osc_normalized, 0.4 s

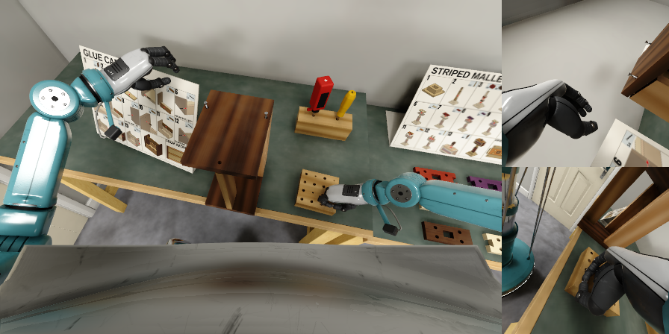R 303 -244 831, 0 0 -100, 37 93 0, 0, tips 17 35 106, 20 53 107, 7 44 65. L 532 194 1125, 63 -42 -65, -32 62 -72, 21, tips 15 -29 124, 21 -64 126, 4 -65 125. Base. Head 0 62. Camera 95 0 1479, 47 0 -88, 0 -100 0

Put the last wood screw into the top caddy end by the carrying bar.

[-0.002, -0.001, 0.012, 0.000, 0.000, 0.000, 1.00, 0.000, 0.000, 0.000, 0.000, 0.000, 0.000, 0.000, 0.006, -0.009, 0.000, 0.000, 0.000, 0.000, 0.000, 0.000, 0.56, 0.000, 0.000, 0.000, 0.000, 0.000, 0.000, 0.000, 0.000, 0.000, 0.000, 0.000, 0.000, 0.000, 0.000]
